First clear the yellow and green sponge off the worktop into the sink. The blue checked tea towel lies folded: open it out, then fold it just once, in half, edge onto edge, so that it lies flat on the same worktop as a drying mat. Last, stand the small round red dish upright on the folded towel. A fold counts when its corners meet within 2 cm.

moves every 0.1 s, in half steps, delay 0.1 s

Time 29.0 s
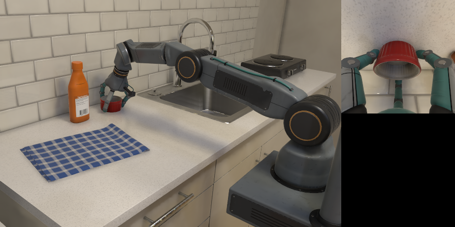C521 R446616579468591525410479461083t500447647i543526647m462524646e527556512

hold
hold
hold
Rt500508499i491494499m507495499
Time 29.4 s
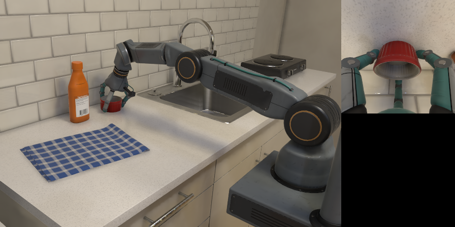C521 R446616579468591525410480461083t500447647i543526647m462524646e527557512

Rt500501500i500500501m501500500
Rt500498500i502501500m498501500
Rt500496500i503502500m497502500
Rt500490500i509504500m487507500
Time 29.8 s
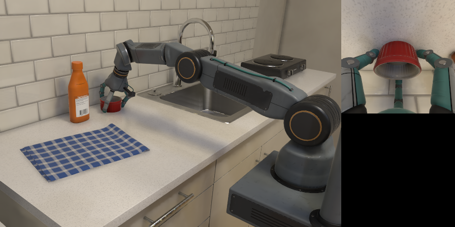C521 R446616579468591525410480461087t500446647i545528647m460525647e527557513

Rt500485500i511506500m482509500
Rt500485499i509504499m487506499
Rt500488499i507502499m495502499
R502502501m500499500
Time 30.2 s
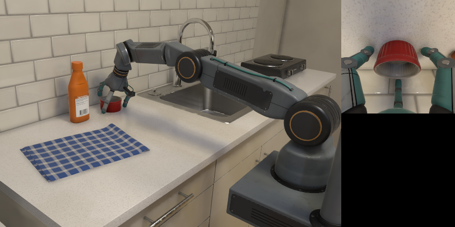C521 R446616578468591525410480461116t500431646i555533646m444533646e527556512

hold
Rt500497499
Rt500498499
Rt500505500i497498500m503498500
Rt500511501i491494501m508495500
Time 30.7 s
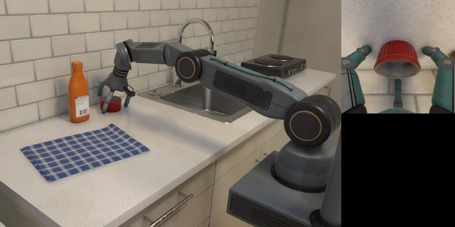C521 R446615578468591525410480461117t500429646i557533646m445532647e527556512

Rt500516502i485491502m514492501
Rt500515502i486492501
Rt500507500i495497500m504498500
Rt500493499i511506499m488507499
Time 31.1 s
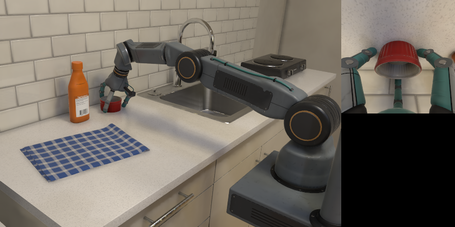C521 R447616579468591526410480461091t500442647i545526648m456525648e527556512

Rt500490499i515508499m486508499
Rt500489499i514508498m490506499
Rt500493499i511505498
Ri508503499
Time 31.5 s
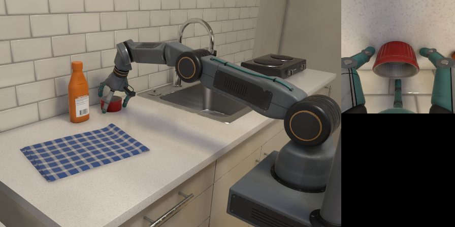C521 R446616579468591525410479461110t500435646i553532647m445532647e527556513

Rt500497500
Rt500498500
Rt500499500
Rt500500501i501499500
Rt500501500
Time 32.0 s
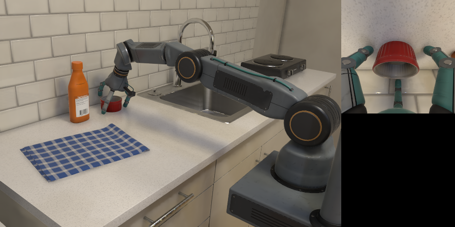C521 R446615579468591525410480461117t500433646i559535646m444532647e527556513

Ri500498500
R502496499t500502500i499497500
R508458493
R518414484t500503501i498497500
R530382468i497499500
R538382447t500501500i498500501
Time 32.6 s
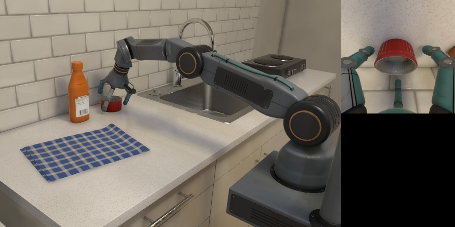C521 R448608577468591525410479461114t500436647i558532646m444532646e530544510

R547412421
R553440397
R551466378i499500500
R542480368498500499500t500505500i495498500m505497500
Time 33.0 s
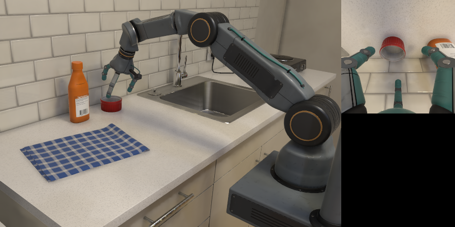C521 R454594566467591526410479461112t500436647i556532647m444532646e536523502

R522490364489506499500t500511500i490495500m511494500
R504498365479512500500t500511500i490494500m511494500
R483504367471518500500i490494500m511494500
R469508369467522502500t500504500i490494500m511494500
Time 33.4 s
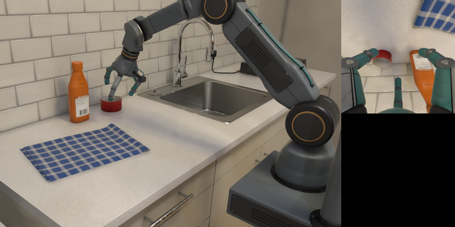C521 R458592544467592523409477465094t500445647i548528647m453527646e541507489

R459510370465522502500t500504500i490494500m510494500
R455510371465522502500t500506500i496497500m504497500
R456510373465520502500t500511500i496497500m503498500
R456510373465520502500t500502500i496498500m503498500
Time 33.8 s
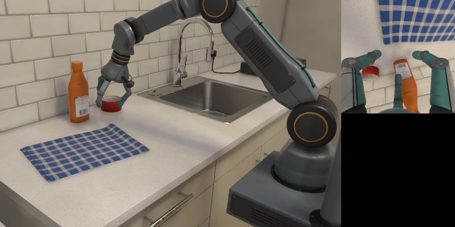C521 R452593521468594509406470482073t500451647i538522647m464521647e538507482

R456510373465520502500t500505499i489494498m511494498
R456510373466522504500t500502500i497499500m502499500
R456512373468522503500t500509499i493496498m507496498
R456512375468522503500t500502501i504502501m495503501
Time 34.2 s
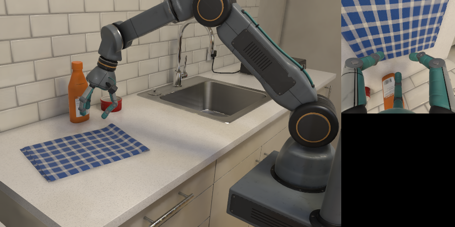C521 R443595499467594494406467500059t500458646i531518646m470517646e533509476

R456512375468520503500
R456510375466520504500m495503501
R456510373466520504500t500499500
R456512373466522504500
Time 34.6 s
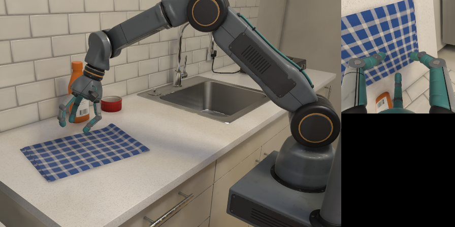C521 R434598474463591479408468521063t500460647i534519647m466520646e528512468

R456516375466522504500
R457524384468520503500
R460544410478514502500
R467558439
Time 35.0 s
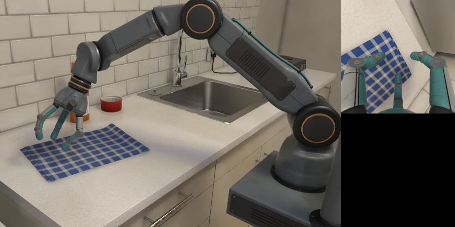C521 R427601455459586469411471536064t500460647i534520647m466520646e524515463

R480550468
R490528488
hold
hold
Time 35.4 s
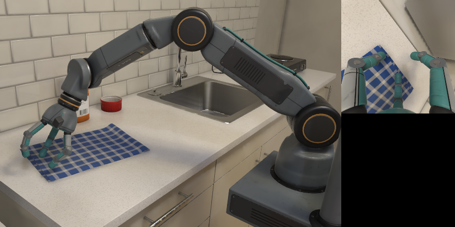C521 R422609447458584466413473540064t500460647i534520647m466520646e519522460

hold
R504514501
R507532502
R507540502498500501500
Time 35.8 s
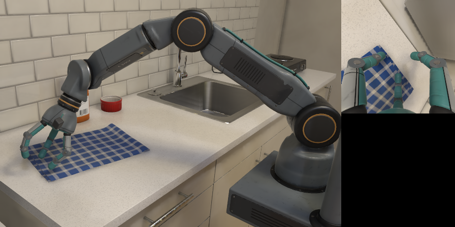C521 R422610447458584466413472540064t500460647i534520647m466520646e519522460

R504534501
R504520501
hold
hold
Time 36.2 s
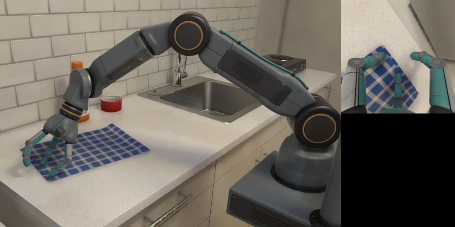C521 R423616447457584465413473541063t500461646i534520647m466521646e518524461

hold
R502506501t500500501i498499500m501498501
Rt500504500i494497499m504496500
R503506503t500509498i488493496m511492497
R503506503t500514496i482490494m517488494
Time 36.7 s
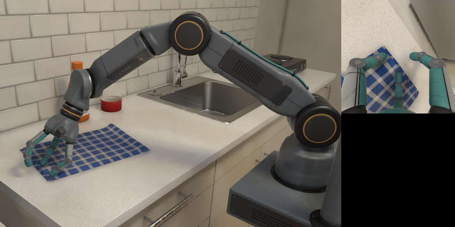C521 R423616447458584465413473541056t500465646i531518646m469520646e518524461

R503506503t500513497i484491495m515489495
Rt500510498i488493497m511493497
R503500503
R505498503t500502501i499499501m501499501
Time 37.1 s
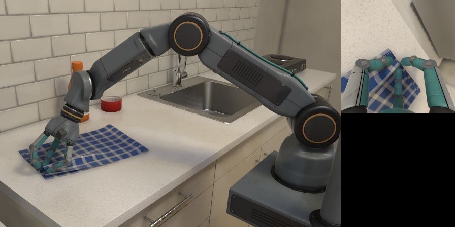C521 R423617447458584465413473541019t500479643i513508641m485509641e517525461

R505498503t500500502i503502503m498501503
R505498503t500499502i504502503m497501503
Rt500497502i504503503m497502502
R505498503t500495502i505503503m496502502
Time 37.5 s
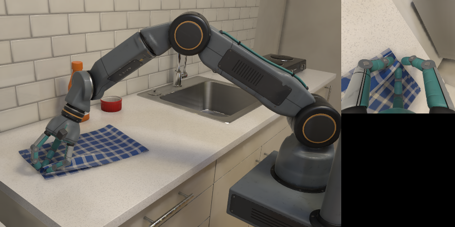C521 R424617448457584465413473541022t500480644i516509644m484510644e518524461

Rt500495503i505503503m494503503
R505498503
R505498503t500502500i495497498m503497499
R505498503t500508497i487492494m511493495
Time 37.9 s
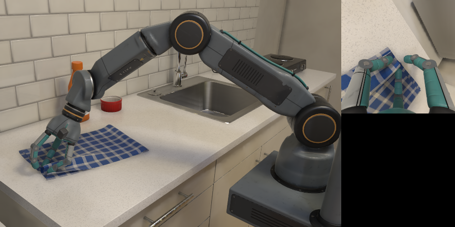C521 R424617448457584465413472541029t500478646i520512647m480512646e518524461

R505492503t500511495i483490491m516490492
R502486501t500509496i487493494
R502480501t500506498i494496498m508495497
R502480501
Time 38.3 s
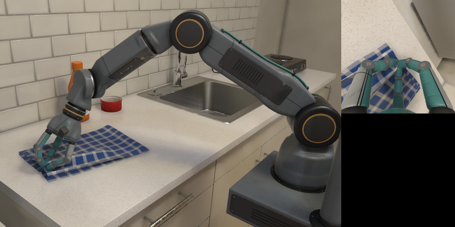C521 R424616448458584465413473541003t500487642i506503640m493505640e518523461

R502482501t500506498i496498498m505497498
R505486503i495497498m505496498
Rt500507497i494497497m506496497
hold
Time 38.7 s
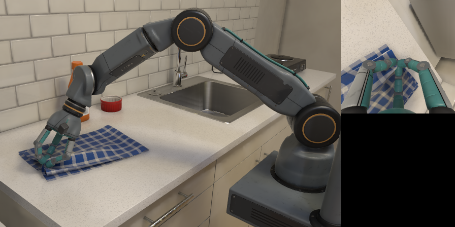C521 R424613448457584465413473541001t500487643i506503641m494505642e519522461

R505498503i494497497m506495497
Rt500507498
R505500503t500507497m506495496
Rt500508497i493496496
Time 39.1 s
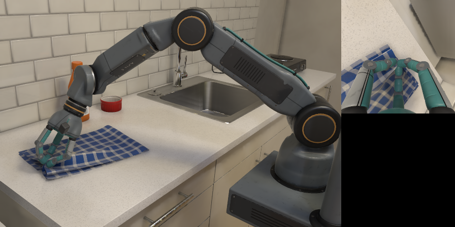C521 R425613448458584465413473541001t500488644i506503642m495505642e519521462

R505500503t500508496i492496496m507494495
hold
hold
R503498503t500509496
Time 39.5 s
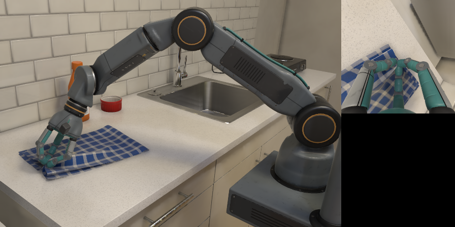C521 R425614449457584465413473541001t500488644i505503642m495505642e520521462

hold
hold
Ri492495495m508494495
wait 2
R498480509i491495495
R494464521
R490450528t500509496
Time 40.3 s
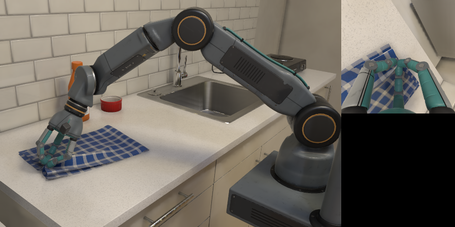C521 R425613449458584465413473541001t500488644i506503642m495505643e520521462

R490450530
R494462521
R497478511
Rt500510495
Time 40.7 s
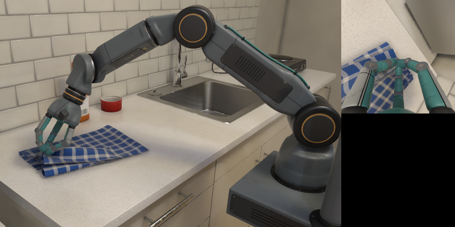C521 R423606454458584465413473541001t500489645i505503643m495505643e521520464

hold
hold
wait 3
R505514490
R508532479
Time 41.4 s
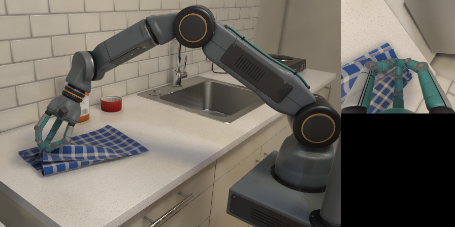C521 R423605454458584465413473541001t500489645i505503643m495505643e521520464

R512548469502500499500
R512548471t500508496i492495496m507494496
R511534480t500506497i495497497m504495497
Rt500505498i496498498m503496498
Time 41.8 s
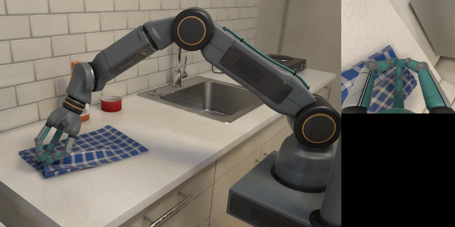C521 R424613449458584466413473540001t500489645i505503643m495505643e520521462

R503502497t500502499i499500500m500498500
R499494498t500496500i507504502m493502502
R499492498t500491501i512507503m488505503
R499490498t500491502i512507503m488505503
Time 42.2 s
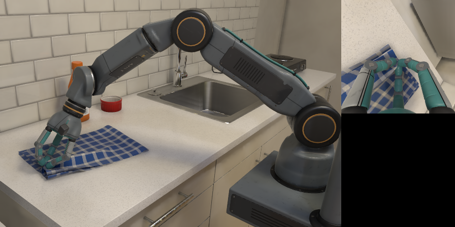C521 R424614448458584466413472540007t500486645i508505644m491506645e519522461

R502490499t500494501
R502488499i503502501m497502501
R502488501t500500499
R502490501t500501500i499499500m502499500
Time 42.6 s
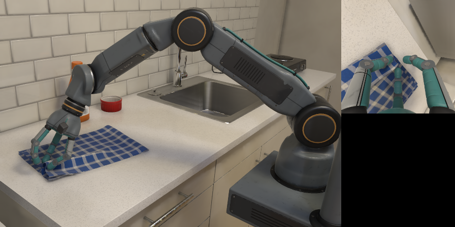C521 R424612448458584466413472540026t500478646i518511647m482511647e519521461

Rt500505498i495497497m506496497
R503496503t500504501i496497500m504497500
R505498503t500504500
Rt500501499i498499499m503499499
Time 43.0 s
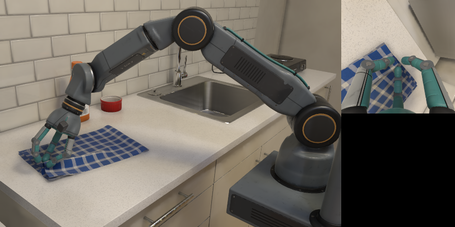C521 R424612448458584466413473540017t500483646i514508646m485508647e520521461

R505500503t500507497i490494495m511494495
Rt500512495i485491492m516491491
R506500505i486492492m514492492
Rt500499503i502502504m498502504
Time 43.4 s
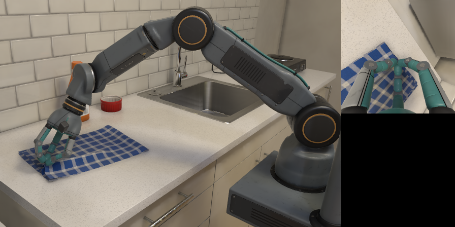C521 R425612448458584466413472540000t500491643i506503642m494502642e520521461

R506500505t500498504
Rt500500503i501502504m499502504
Rt500504501i498499501m502499501
Rt500505500i496498500m504497500
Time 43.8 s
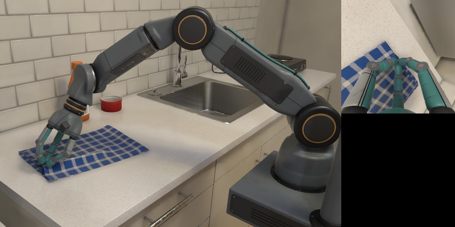C521 R425613449458584466413472540004t500490647i509505647m492505647e520521461

Rt500506500i495497500m505497500
Rt500506500i495497500m505497500
Rt500507499i494496499m506496499
Rt500505497i495497497m506497497
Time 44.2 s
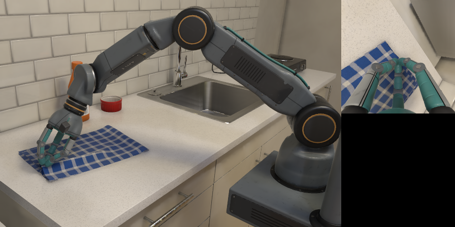C521 R425613449458584466413473540000t500493649i507504649m494504649e520521461

Rt500511494i487492492m513492492
Rt500516491i481489487m519488487
R503490503t500518490i479487486m522487485
R503474510
R501456516
R500446521
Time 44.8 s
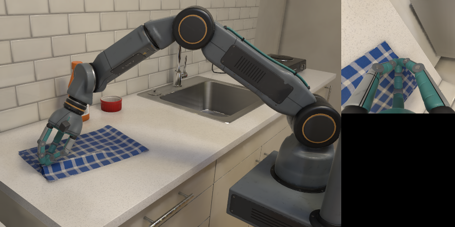C521 R425612449458584466413473540000t500495648i506504648m495504649e520520462

R499448519
R502466512
Rt500501499i498498498m502498498
hold
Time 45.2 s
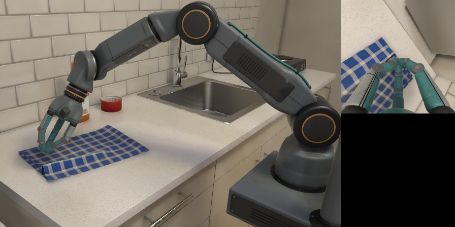C521 R425603452458584466413472540000t500494648i506504648m495504649e522518463

hold
Rt500506497i493496496m506496496
Rt500505497i494496496
Ri495497497m505497497
Ri494497497
Rt500506498i493496497m506496497
Rm507496496
Rt500505498i494496497m506496497
Rt500504498i495497497m505497497
Ri496497497m504497497
Rt500503498
Rt500504498i495497497m505497497
Ri494496497m506496497
Rt500505497m507496496
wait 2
Ri493496496
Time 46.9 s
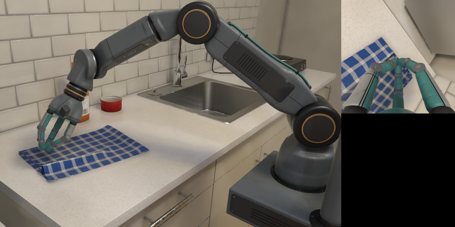C521 R425603452458584466413473540000t500493647i506504648m494504648e522517463

hold
Rt500503498i495497497m505497497
Rt500492500i505503499m495503499
Rt500479501i519511500m481511500
Rt500469500i525515499m477514499
Rt500478499m479512500
hold
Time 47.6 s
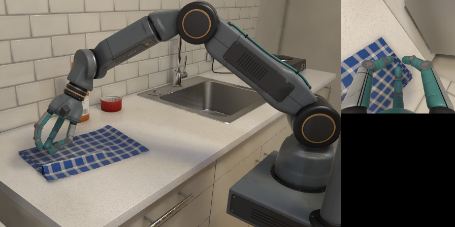C521 R425603452458584466413472540042t500469648i524515647m477514647e522517463

Ri505502500
hold
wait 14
R499502498
R497516490
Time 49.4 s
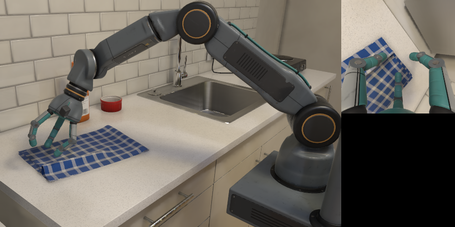C521 R425603452458584466413473540058t500463647i532518647m468519647e522517463

R493530483
R491540478
R491542478498502501500
R492540479
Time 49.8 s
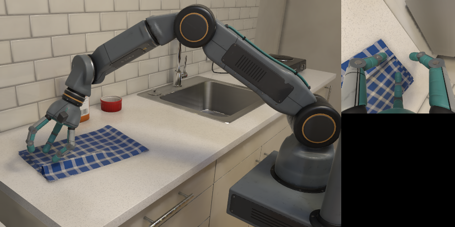C521 R424608450458584466413473540058t500463647i532518647m468519647e520520462

R493538485
R498532492500500500500
R501524496
R502512499
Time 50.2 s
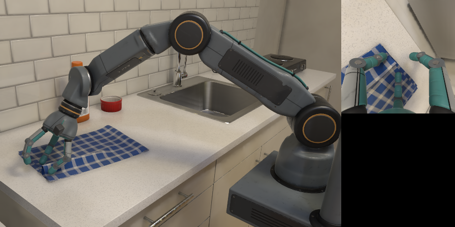C521 R422615447458584466413473541058t500463646i532518647m468519647e517525461

Rm499499500
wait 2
R502506501t500501500i496498499m502497499
Rt500507499i490494497m509493497
R502506501t500511497i484491495m515490495
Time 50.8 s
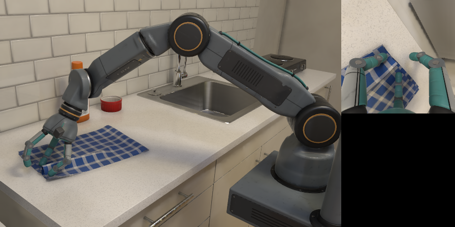C521 R422616447458584466413473541053t500465646i530517646m471519646e517525461

R502506501t500512497i484491495m515490495
R505502503t500510498i488493496m512492496
R505500503t500507499i493496498m507495498
Rt500502501i499499501m501499501
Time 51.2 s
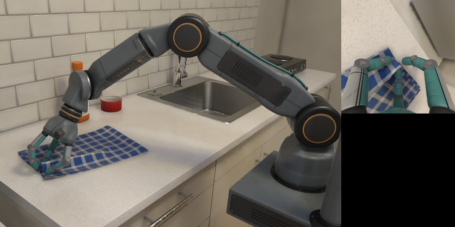C521 R422617447458584466413473541021t500478643i515508641m485509641e517525461

Rt500499502i502501503m498501503
Ri504502503m496502503
R502498501t500498502i504502503m496502503
Rt500495502i505503502m494503502
Rt500493502i508505502m492504502
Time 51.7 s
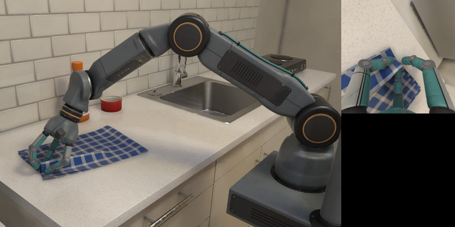C521 R423617447458584466413473541022t500480644i516509645m484509644e517525461

R502500501t500492502i507505502m492504502
Rt500492502m493504502
Rt500492502m494504502
R504502501t500499501i497498499m500499500
R505502503t500504499i492495497m506496498
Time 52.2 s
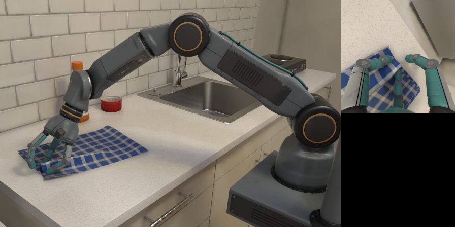C521 R423617447458584466413473541035t500475645i523514647m478513646e517525461

R505500503t500509497i486492494m512492495
Rt500510497i486491493m514491494
R503496503i489493495
Rt500506498m507496497
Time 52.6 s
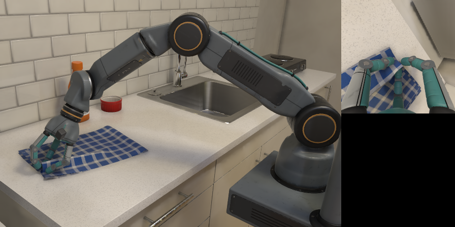C521 R423617448458584466413473541009t500485642i510505641m490506641e517525461

R505494503t500505499i496498499m505497499
Rt500504500i498499501m502498500
R502496501t500502500i500500501m500499501
Rt500500501i502501502m498500502
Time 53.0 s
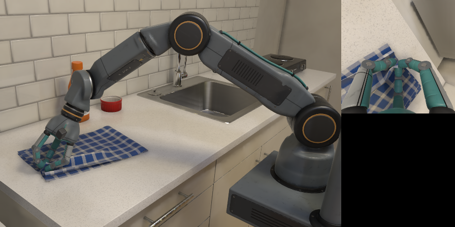C521 R423617448458584466413473541004t500487643i507504641m493505641e518524461

Rt500499501i503501502m497501502
Ri504502503m496501502
Rt500498501i504502503m497501502
R502494501t500498501i504502502m497501502
R502490501m497501502
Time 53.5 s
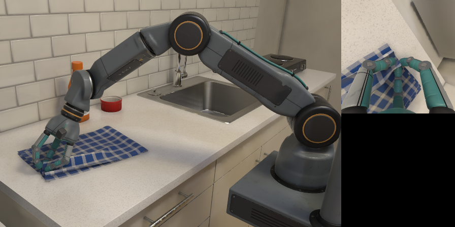C521 R423617448458584466413473541011t500485645i511507645m489507644e518524461

R502486501t500499501i502501501m498501501
R502484501t500498501i503502501m497502501
R502486501
R505488503i502501501m498501501
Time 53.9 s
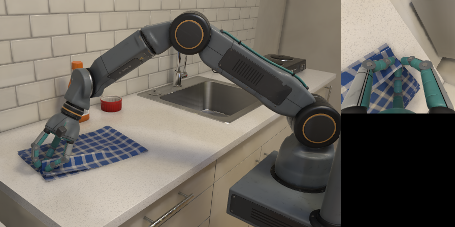C521 R423615448458584466413473541016t500483646i514508646m486508646e518524461

Rt500501500i499499500m502499500
R505496503t500505498i493496497m507496497
R505498503t500504500i496498500m504498500
R505500503t500499501i501501501m499501501
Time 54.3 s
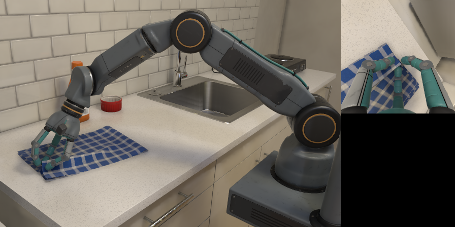C521 R424614448458584466413473541012t500485645i512507645m488507645e519523461

Rt500502500i497498499m504498499
R505500503t500509496i489494494m511494494
Rt500512494i485491491m515491491
R505500503t500510495m512493493
